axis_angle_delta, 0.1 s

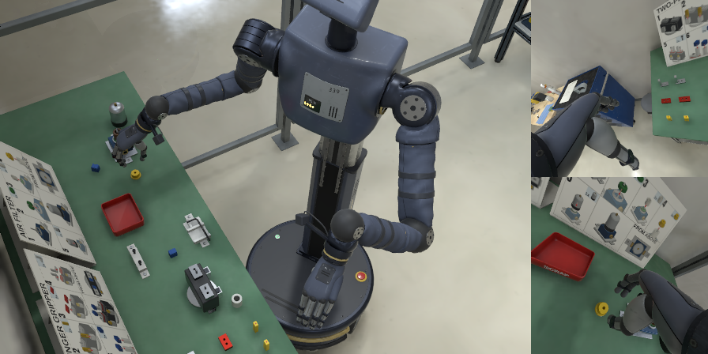R 294 -548 82, 1 0 -100, 71 -70 1, 42, tips 15 18 124, 24 75 125, 6 75 125, -10 40 59, -22 40 55. L 554 199 304, 0 0 -100, -100 0 0, 96, tips 15 12 123, 21 -106 124, 4 -106 125, -13 -107 122, -28 -104 102. Base. Camera 1194 388 1658, -53 -27 -80, -48 88 2

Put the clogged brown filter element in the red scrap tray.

right position: -1.3 -1.8 4.8; rotation: 0.22 0.12 0.97 0.5; gripper: 4.4; thumb: 0.1 -0.1 0.0; index: 0.0 0.0 0.0; middle: 0.0 0.2 0.0; ring: 0.0 0.0 0.3; little: 0.1 -0.2 0.3
left position: 0.0 0.0 0.0
base: 0.0 0.0 0.0
